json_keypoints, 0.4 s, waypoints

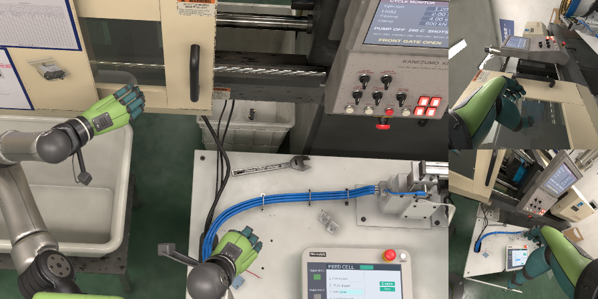R 391 0 1451, 0 0 -100, 90 43 0, 96, tips 15 -12 123, 21 106 124, 4 106 125, -13 107 122, -28 104 102. L 402 449 1392, 57 55 -61, -82 42 -40, 50, tips 15 -14 124, 21 -80 125, 4 -79 125, -12 -80 122, -28 -82 109. Camera 133 -296 2916, 24 32 -92, 84 -54 4
{"right": {"points": [391.2, 0.1, 1570.5, 339.0, -25.1, 1450.5, 443.5, 25.4, 1450.6], "thumb": [14.9, -11.9, 123.1], "index": [21.1, 105.6, 124.2], "middle": [3.9, 106.2, 125.3], "ring": [-12.6, 106.7, 121.6], "little": [-28.2, 104.3, 102.2]}, "left": {"points": [332.8, 383.1, 1464.7, 373.0, 463.3, 1377.7, 430.4, 434.0, 1405.6], "thumb": [15.3, -14.3, 124.0], "index": [21.0, -79.6, 125.2], "middle": [4.1, -79.4, 125.1], "ring": [-12.5, -80.1, 121.6], "little": [-27.6, -82.1, 109.3]}}

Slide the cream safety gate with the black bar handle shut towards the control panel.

{"right": {"points": [390.8, -0.1, 1570.6, 338.6, -25.3, 1450.6, 443.0, 25.1, 1450.7]}, "left": {"points": [370.7, 365.3, 1401.5, 439.2, 455.5, 1348.4, 483.7, 403.7, 1364.0], "thumb": [14.7, -14.2, 123.8], "index": [21.0, -79.7, 125.2], "middle": [4.1, -79.0, 124.9], "ring": [-12.5, -79.9, 121.6], "little": [-27.5, -81.9, 109.3]}}
